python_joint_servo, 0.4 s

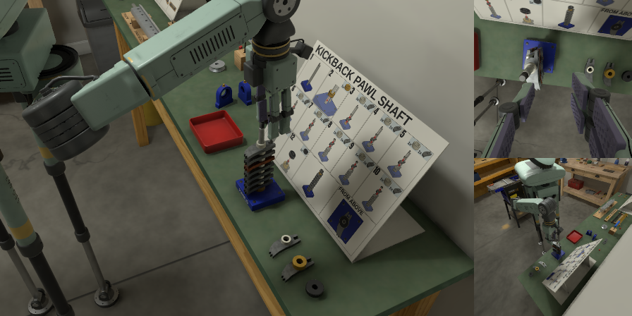R joints 74 116 -69 92 -62 105 0, 669 -169 246, 4 2 -100, 45 -89 0, 44. Torso joints 619. Base. Camera 545 -843 761, 7 74 -67, 100 -9 0
arm.servo_j([1.300, 2.021, -1.206, 1.606, -1.086, 1.835, -0.004])
arm.gripper.move(0.044)
torso.move(0.619)
base.move(0.000, 0.000, 0.000)

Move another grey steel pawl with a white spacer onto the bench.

arm.servo_j([1.304, 1.990, -1.219, 1.760, -1.081, 1.754, 0.119])
